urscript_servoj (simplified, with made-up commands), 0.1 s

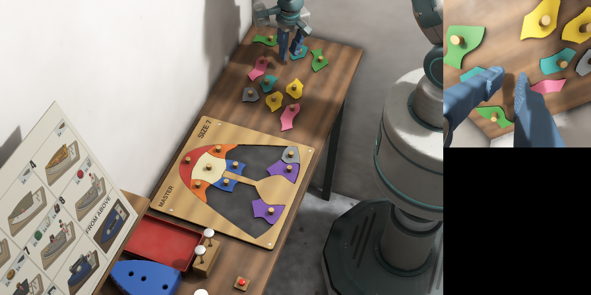R joints 16 34 116 8 28 19, 502 -122 54, 3 6 -100, 67 74 6, 22. Torso joints 173. Camera 76 1197 1336, 28 -56 -78, -92 -39 -5
servoj([0.2856, 0.6011, 2.0307, 0.1346, 0.4933, 0.3377])
rq_move(193)
set_torso([0.173])

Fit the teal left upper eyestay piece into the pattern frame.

servoj([0.3595, 0.6042, 2.0246, 0.0980, 0.4875, 0.3828])
